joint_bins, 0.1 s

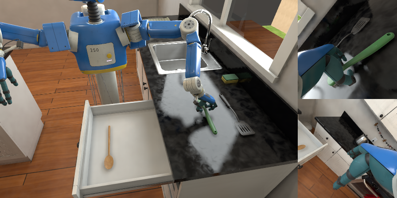R joints 24 110 -3 117 98 -67 34, 490 -367 1218, 0 0 -100, 100 0 0, 96, tips 15 -12 123, 21 106 124, 4 106 125. L joints 80 80 -107 93 64 -73 123, 544 516 927, -1 0 -100, -11 -99 0, 21, tips 16 -21 106, 17 -72 108, 6 -44 74. Torso joints 654. Base. Camera 1181 9 1681, -72 20 -66, 26 96 0

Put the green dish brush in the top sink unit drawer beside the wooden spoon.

128 128 128 128 128 128 128 255 128 128 128 128 128 128 128 128 128 128 128 128 128 128 128 128 53 128 126 128 128 130 128 128 128 128 128 128 128 128
